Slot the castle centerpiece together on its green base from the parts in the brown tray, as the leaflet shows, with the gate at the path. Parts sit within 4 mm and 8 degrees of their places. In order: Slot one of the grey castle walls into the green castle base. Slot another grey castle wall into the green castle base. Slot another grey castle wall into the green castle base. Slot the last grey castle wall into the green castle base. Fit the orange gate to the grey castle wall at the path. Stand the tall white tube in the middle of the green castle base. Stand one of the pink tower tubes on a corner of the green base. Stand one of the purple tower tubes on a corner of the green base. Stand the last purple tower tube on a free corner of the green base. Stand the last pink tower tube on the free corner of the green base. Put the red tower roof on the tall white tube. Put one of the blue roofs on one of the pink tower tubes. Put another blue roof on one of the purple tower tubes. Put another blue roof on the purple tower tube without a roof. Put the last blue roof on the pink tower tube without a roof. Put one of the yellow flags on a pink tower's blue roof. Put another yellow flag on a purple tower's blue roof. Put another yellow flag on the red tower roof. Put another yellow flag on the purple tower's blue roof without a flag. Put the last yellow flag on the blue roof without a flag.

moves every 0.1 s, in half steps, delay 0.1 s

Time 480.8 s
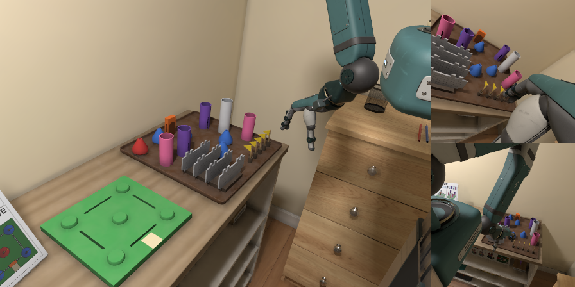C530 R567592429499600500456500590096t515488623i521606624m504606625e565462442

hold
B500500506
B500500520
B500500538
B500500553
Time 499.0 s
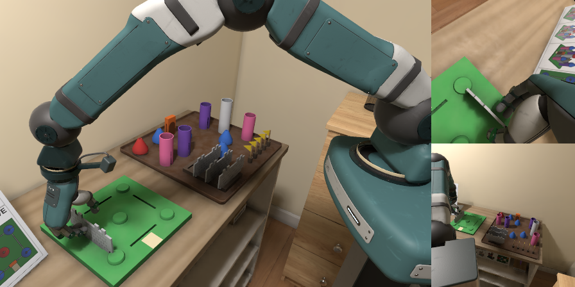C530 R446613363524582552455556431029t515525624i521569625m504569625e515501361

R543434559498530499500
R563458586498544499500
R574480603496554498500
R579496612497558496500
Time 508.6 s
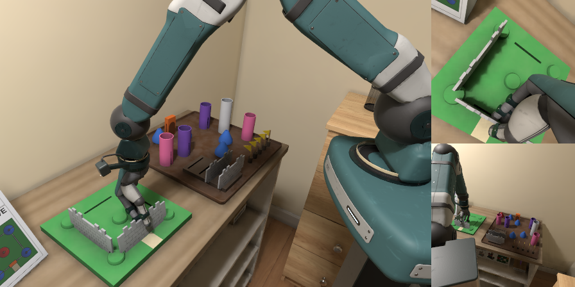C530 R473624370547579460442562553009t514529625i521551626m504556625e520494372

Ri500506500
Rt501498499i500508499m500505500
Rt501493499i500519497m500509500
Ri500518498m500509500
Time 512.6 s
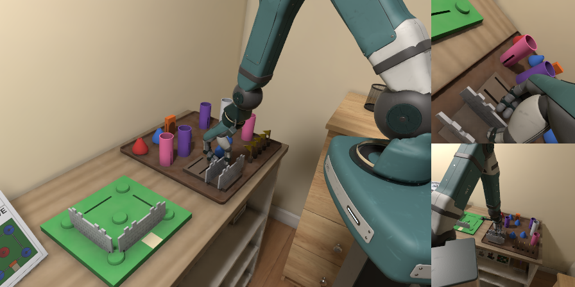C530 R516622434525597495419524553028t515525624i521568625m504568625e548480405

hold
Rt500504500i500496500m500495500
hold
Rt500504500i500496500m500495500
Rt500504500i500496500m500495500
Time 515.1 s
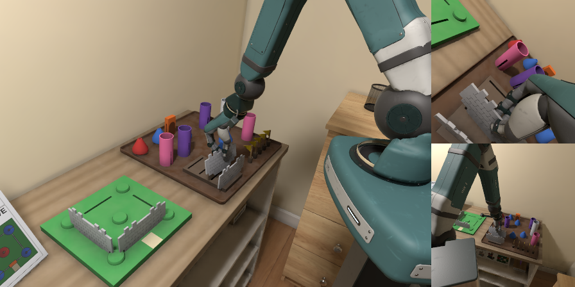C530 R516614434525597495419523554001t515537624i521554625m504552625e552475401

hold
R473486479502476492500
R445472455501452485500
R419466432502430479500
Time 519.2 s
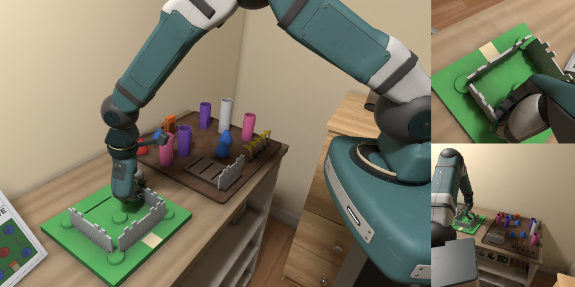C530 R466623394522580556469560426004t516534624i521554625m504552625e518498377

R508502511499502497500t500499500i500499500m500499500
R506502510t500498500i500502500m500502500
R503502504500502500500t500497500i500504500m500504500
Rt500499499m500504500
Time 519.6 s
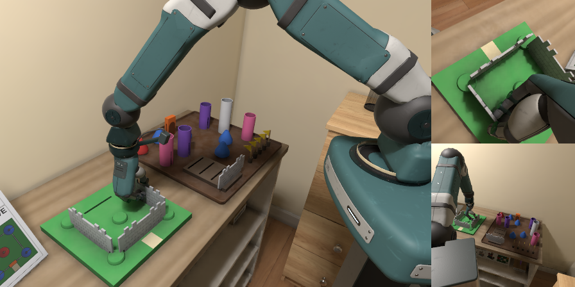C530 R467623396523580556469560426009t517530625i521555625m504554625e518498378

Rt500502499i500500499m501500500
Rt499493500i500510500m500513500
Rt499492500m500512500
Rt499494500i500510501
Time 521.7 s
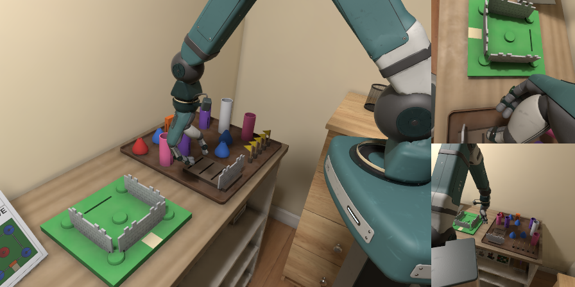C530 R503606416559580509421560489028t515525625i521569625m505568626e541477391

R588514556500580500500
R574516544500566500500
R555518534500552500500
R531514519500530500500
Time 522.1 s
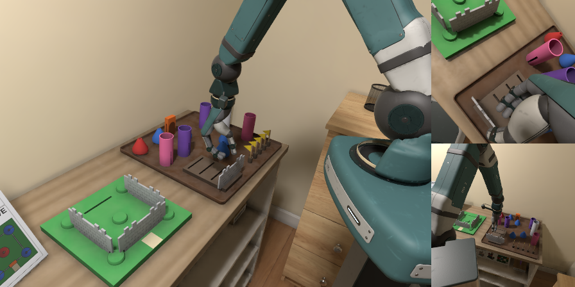C530 R523610427553580471430560538028t515525625i521569625m505568626e552476402

hold
hold
hold
R500522500
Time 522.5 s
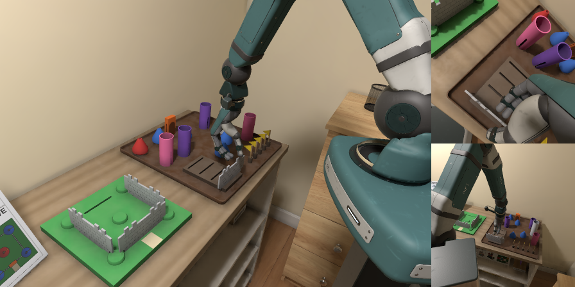C530 R525611428550580467433560544028t515525625i521569625m505568626e552476403

R500544500
R499554502
R497548501
R497532501
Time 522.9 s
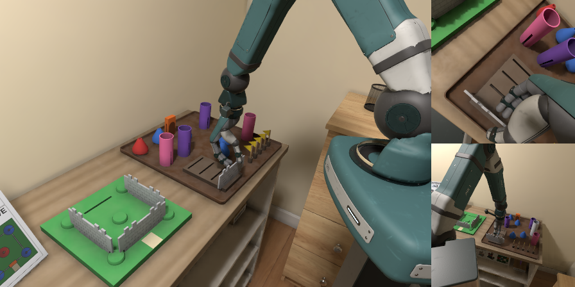C530 R525619428550580467433560544028t515525625i521569625m505568626e547482408

R494516503
hold
hold
hold
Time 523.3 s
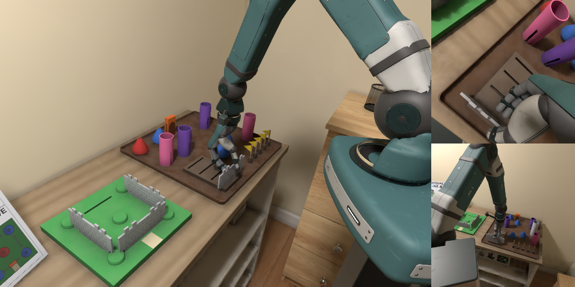C530 R524623429550580467433560544028t515525625i521569625m505568626e546484409

Rt500507500i500496501m499494500
Ri500496501
Rt500506500i500495500m500494500
Rt500506499i500492499m500494499
Rt500505500m500494500
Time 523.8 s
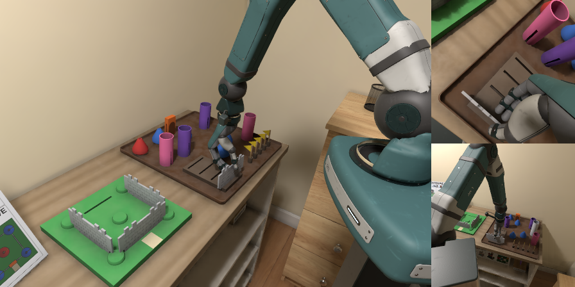C530 R524623429550580467433560544017t515532625i521565626m504562626e546484409

Rt500505500i500494500m500495500
Rt500504500i500495500m500495500
Rt500500499i500495500m500499500
R496498503t500502499i500499499m500498499
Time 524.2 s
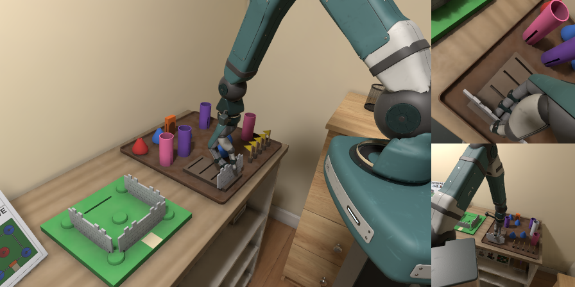C530 R524622429550580467433560544005t515536625i521557626m504557626e546484409

R493492505t501507498i500497498m500497498
R490486506500498500500t501508498
R489484508
R489478508i500497499
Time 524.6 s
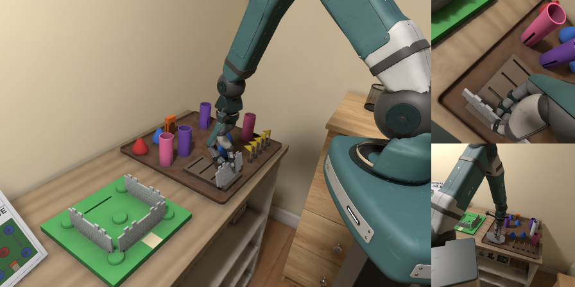C530 R523621430550580468433560543002t516538624i521556625m504556625e547483408

R487468507t500503499
R491470504
R496484503
hold
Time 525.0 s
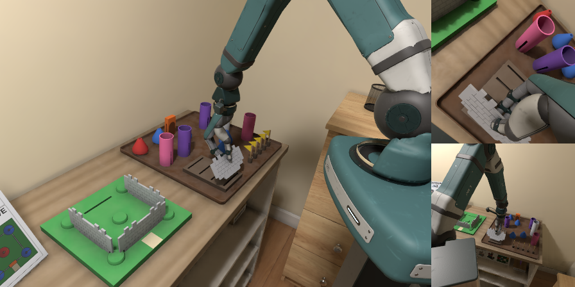C530 R521615431550580468433560544001t516539624i521555625m504555625e548480406

hold
hold
R471488487500496500500
R440478472500492500500
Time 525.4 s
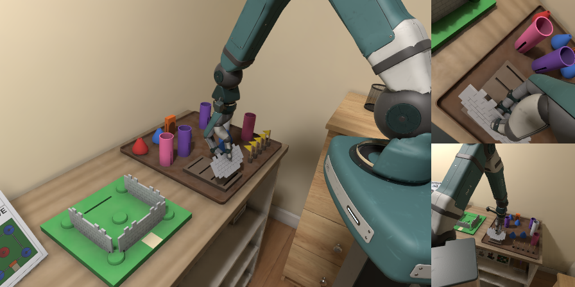C530 R520615431550580468433560543001t516539624i521555625m504555625e547480405

R413472463500492500500
R400470458500492500500
R388468454500492500500
R381466450500494500500
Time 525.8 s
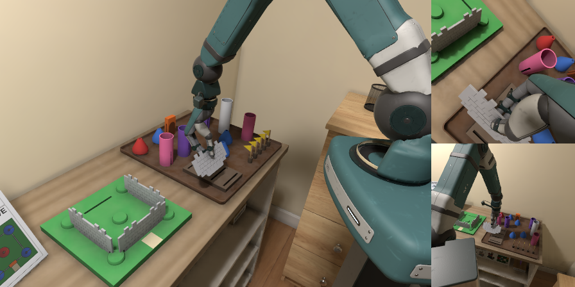C530 R501609423552580471430560539001t516539624i521555625m504555625e540481397

R378466449502496501500
R378464449
R378464449
R378468449
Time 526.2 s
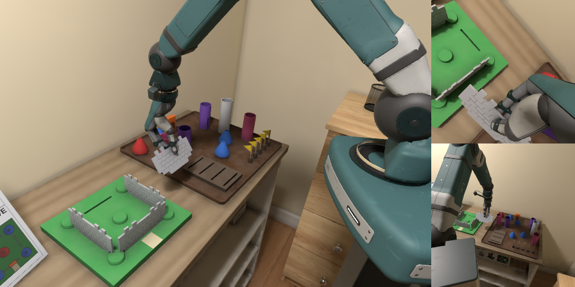C530 R479602414553580473429560537001t516539624i521555625m504555625e533484392

R378476449501502503500
R378488449
R383510451499504502500
R390536455499506502500
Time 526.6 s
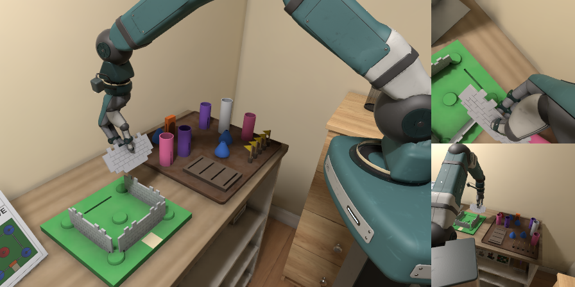C530 R453597403552581472429559537001t516539624i521555625m504555625e522495386

R414562466
R441580475501504503500
R468586488
R488582498
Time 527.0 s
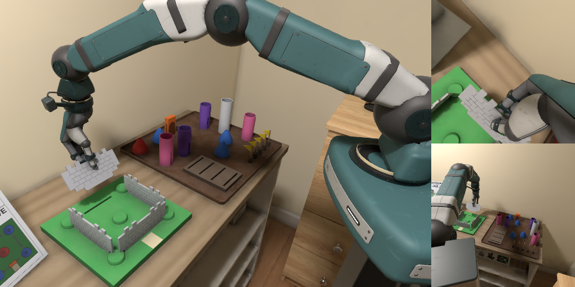C530 R435608396551581471430559539001t516539624i521555625m504555625e511517383

R499552502
R501520503
hold
R502502501
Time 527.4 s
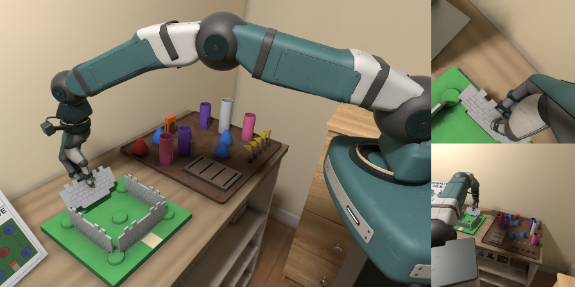C530 R433619395550581471429558540001t516539624i521555625m504555625e508525383

Rt499503499
R503508499t499502500
R504512500500502500500
R503514499i500498500
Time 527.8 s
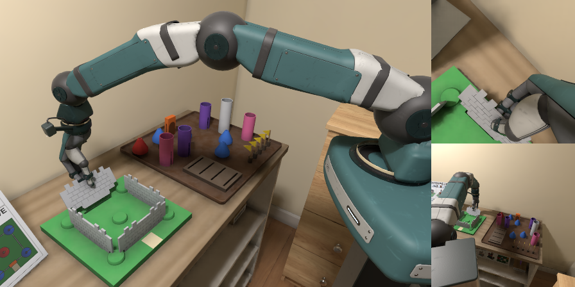C530 R433620395550581471429558540001t515539624i521555625m504555625e508525383

R499510502
R496510503
R496510503
R499508502
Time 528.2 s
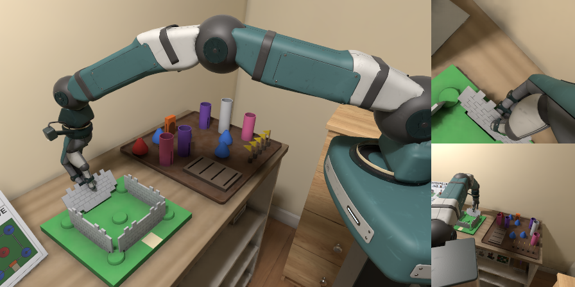C530 R433622395550581470430558541001t515539624i521555625m504555625e508527383

R501506498t500502499m501499500
R505504496
R508504493
R511500492
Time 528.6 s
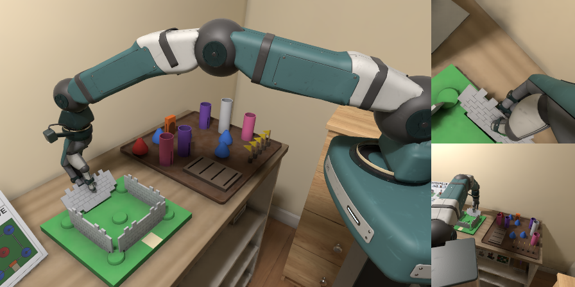C530 R433624395550581470430558541001t515538624i521555625m504555625e508528383

R513498493
R514498491
R515502490
R516504488
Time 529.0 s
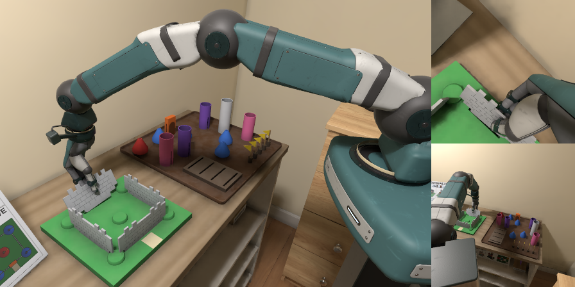C530 R436624394550581470430558541002t514538624i521555625m505555625e509524383

R515506490
R510504494
Rt501503500
hold
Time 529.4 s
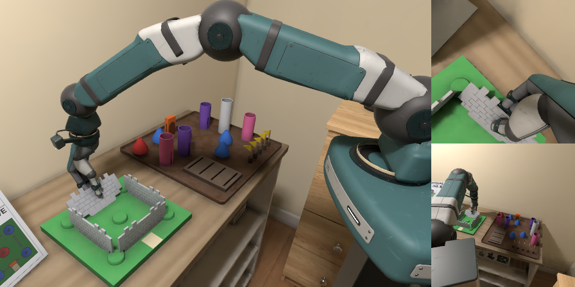C530 R438625392550581470430558541001t514538624i521555625m505555625e509520382

hold
R500492500t502504499i499498499
R497484501499502502500t502505498i499497498
R493484505501504503500t501506498i500496499m500498499
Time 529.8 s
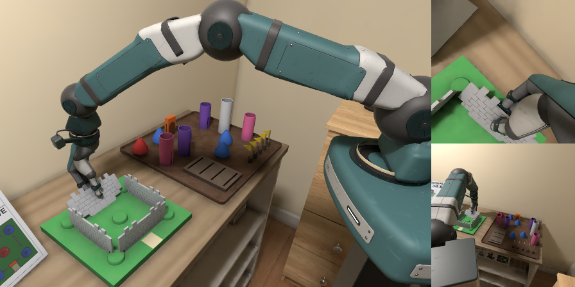C530 R438624392550581470430558541001t515539624i521555625m505555625e509519382

R488488510502504505500i500496499
R481494515501506507500
R480496516501506507500
R487500511
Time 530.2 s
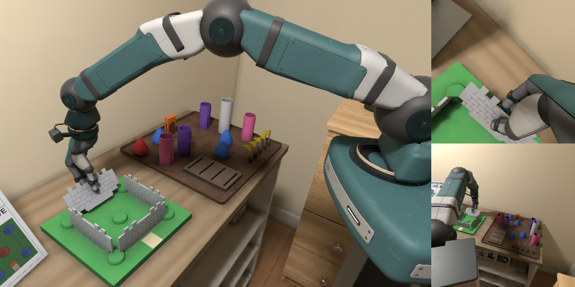C530 R436622393546583469429556543001t515539624i521555625m505555625e510519382

R495500504501502503500
hold
hold
R502504496501498503500
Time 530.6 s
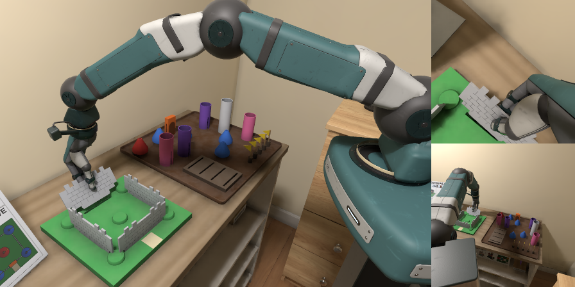C530 R434622395544584469429554545001t515539624i521555625m505555625e510520383

R505508496502498505500t501504499
R504510497t501503499i500497499m500498500
R501508498
R497510501
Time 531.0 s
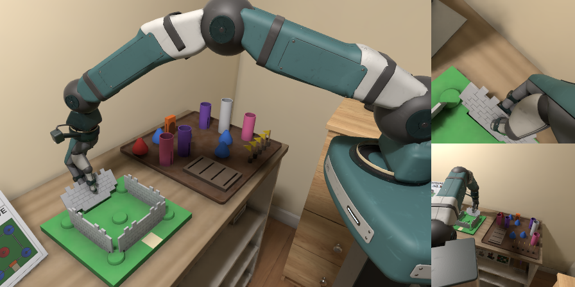C530 R435623394542586469427552545001t515539624i521555625m505555625e510518383

R494510503
R496508503m499499499
R503506499
R506504497
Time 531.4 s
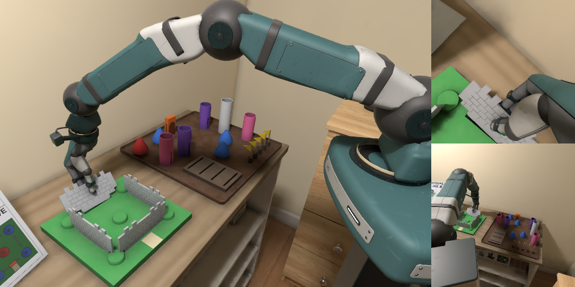C530 R434625395542585469427552545001t515539624i521555625m504554625e509521383

R507502495
R510502494
R511502492
R514502491
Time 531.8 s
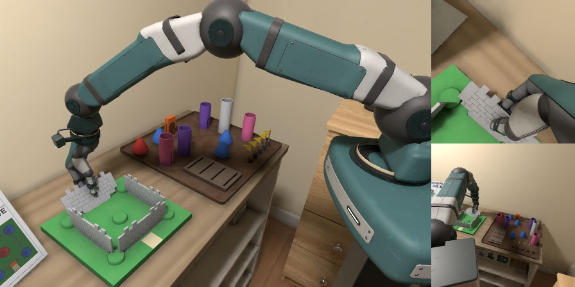C530 R435625394542585469427552545001t516539624i521554625m504555625e510518382

R514504491
R515506490
R515508490
R509506491
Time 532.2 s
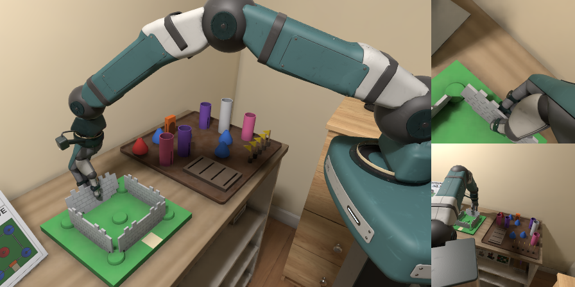C530 R438626392542586469427552545001t515538624i521554625m504555625e511516382

hold
R505506496i500498499m501499500
hold
hold
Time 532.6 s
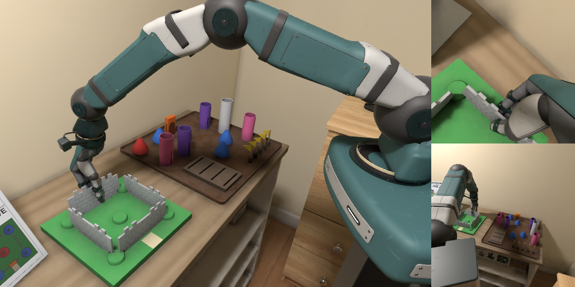C530 R438626392541586469427551545002t516538624i521555625m504555625e511515382

R506506494
R508508493
R508512493
R508516493
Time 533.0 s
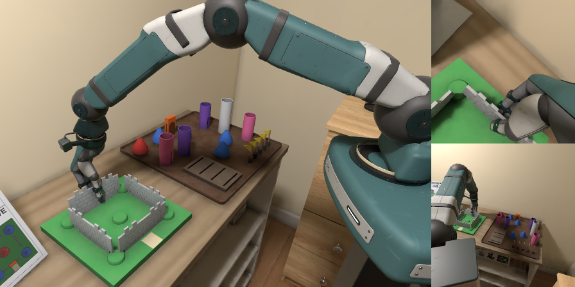C530 R439626392541586469427551545003t516538624i522555625m504556626e511515382

hold
hold
hold
hold
R508508498
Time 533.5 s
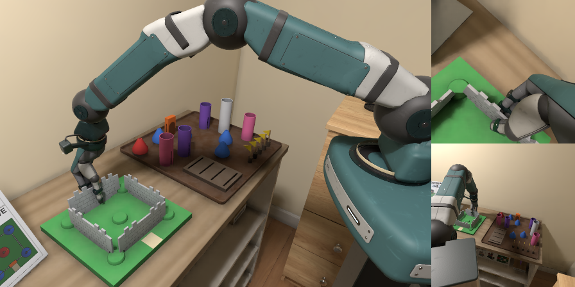C530 R439627391541586469427551545003t516538624i522556625m504556626e511515382

R508512498
R508514498
R506512497
hold
hold
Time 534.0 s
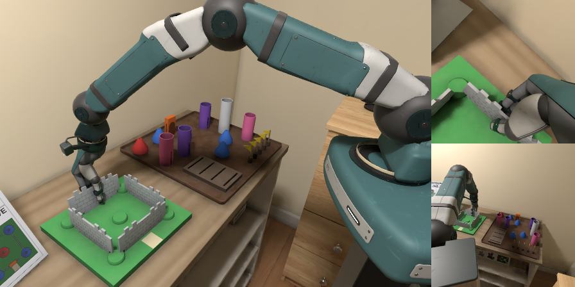C530 R439628392541586469427551545002t516539624i522556625m504556626e510516382

Rt500502500i499498500
Rt500501500i500499500m500499500
R506506497t500499500i500501500m500501500
Rt500497500i500503500m500503500
Rt500496500i500504500m500504500
hold
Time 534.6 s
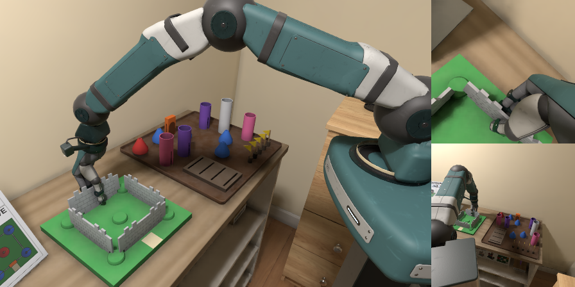C530 R440629391542586469427552545006t516537624i522558626m504558626e510516382

hold
Ri500501500m500502501
R501500498m500503501
R501486498
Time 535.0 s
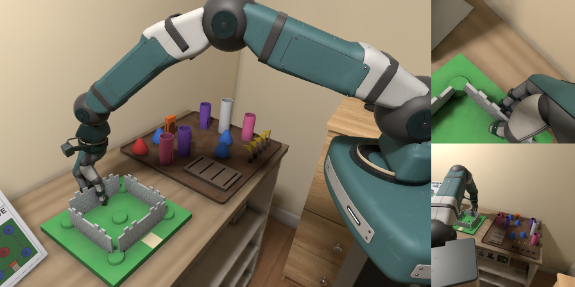C530 R440629391542586469427552545010t516534624i521560625m504559625e510516382

R501474498
R497472501i500499500
R496478503
R496488503t500499500m500499499
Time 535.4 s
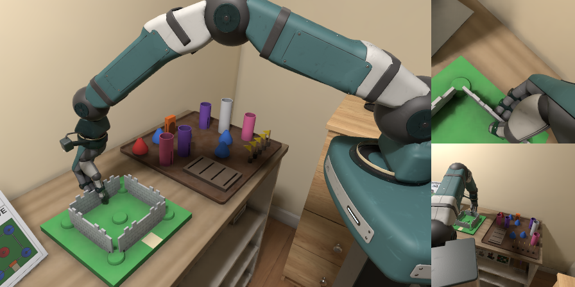C530 R440624391542585469427552545012t516534624i522560625m504562626e511513382

Ri500501500
hold
Rt499499500
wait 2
Rt500493500i500507500m500507500
hold
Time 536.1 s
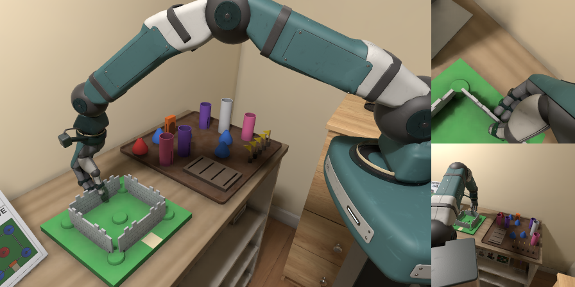C530 R439623391542585469427552545013t515532625i522561625m504561625e511513382

hold
hold
hold
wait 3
R500482500
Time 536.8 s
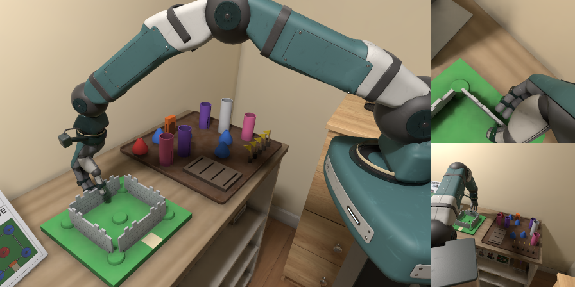C530 R439623391542585469427552545027t515526624i522568625m504568625e511513382

R500462500
R500442500
R500436500
R500456500
